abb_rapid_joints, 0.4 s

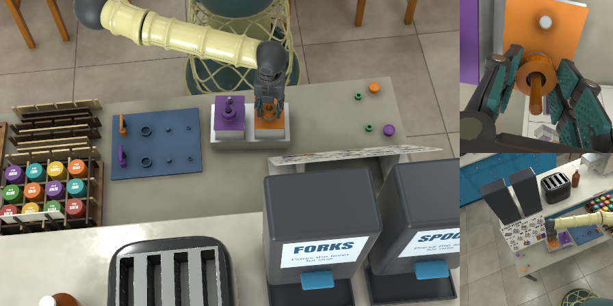R joints 113 22 78 96 -69 -85 -98, 714 66 958, 1 0 -100, 18 98 1, 40. Torso joints 479. Camera 1534 -13 2289, -46 -3 -89, 5 100 -5
MoveAbsJ [113.2,21.6,78.4,96.3,-69.3,-84.9,-98.1], vmax, fine, tool0;
g_MoveTo 40.3;
Set_torso [479.3];

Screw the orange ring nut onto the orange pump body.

MoveAbsJ [117.5,20.5,72.8,96.5,-65.4,-80.5,-50.9], vmax, fine, tool0;
g_MoveTo 30.7;
